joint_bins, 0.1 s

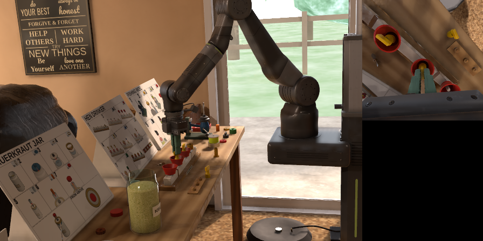R joints -42 46 87 0 47 170, 477 292 901, 0 0 -100, -79 61 0, 7. Torso joints 492. Base. Camera -114 1857 1409, 33 -92 -23, -94 -32 -7

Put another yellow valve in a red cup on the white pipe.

128 128 128 128 128 128 76 128 128 128 128
